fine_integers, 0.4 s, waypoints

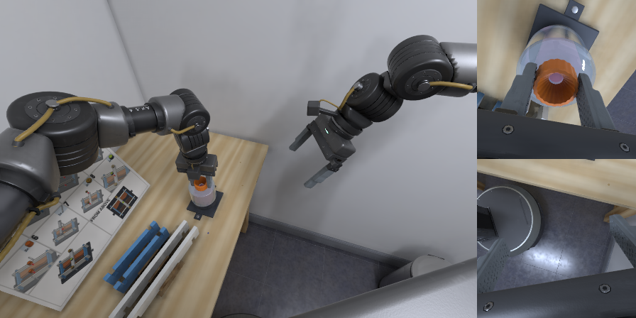R 436 -263 280, 6 50 -87, 99 -11 0, 110. L 561 -7 116, 1 0 -100, -39 -92 -1, 43. Base. Head -14 49. Camera 126 -20 709, 64 -16 -75, -25 -97 0
43557,-26287,27980,-20390,-18307,-5495,11000,56094,-739,11622,-30756,6214,-112,4322,0,0,0,-2508,8515

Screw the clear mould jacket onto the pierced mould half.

43540,-26284,27963,-20392,-18308,-5498,11000,55974,-944,11148,-30757,6215,-115,3325,5,5,1,-2495,8514
